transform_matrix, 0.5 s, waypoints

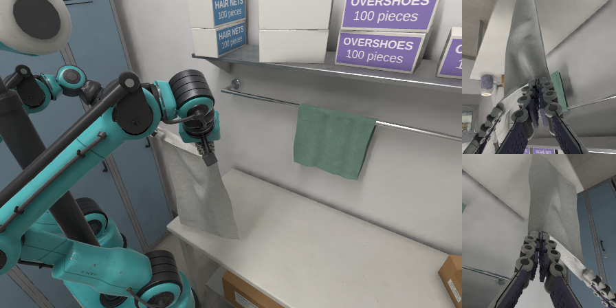R 282 -164 499, 44 37 -82, -64 76 0, 1. L 280 33 497, 50 -50 -70, 70 71 0, 1. Camera -121 -573 868, 64 52 -56, 60 -80 -7
right matrix: -0.628 -0.645 0.436 0.282 -0.528 0.764 0.369 -0.164 -0.572 0.002 -0.821 0.499; gripper: 0.001
left matrix: -0.502 0.703 0.504 0.280 0.495 0.711 -0.499 0.033 -0.710 -0.001 -0.705 0.497; gripper: 0.001

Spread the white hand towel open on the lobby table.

right matrix: -0.748 -0.450 0.488 0.282 -0.376 0.893 0.247 -0.212 -0.547 0.001 -0.837 0.499; gripper: 0.000
left matrix: -0.435 0.736 0.519 0.320 0.475 0.678 -0.561 -0.018 -0.765 0.003 -0.644 0.495; gripper: 0.000
